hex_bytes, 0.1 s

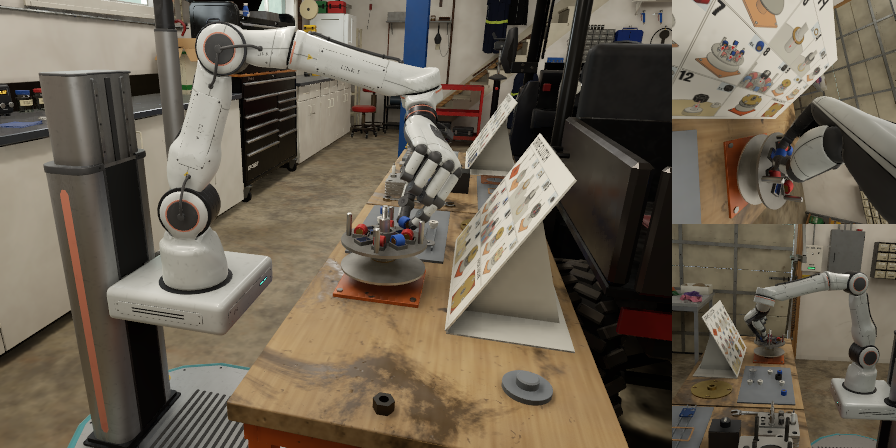R 146 297 890, -43 86 -27, 46 -5 -88, 3, tips 21 49 176, 22 83 178, 9 63 89, -15 60 80, -32 59 72. Base. Camera 419, 0 33 94, 100 -1 0

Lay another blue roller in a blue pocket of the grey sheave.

8057FF80B800800800FFF800800800800800800800800800800800800800800800800800800
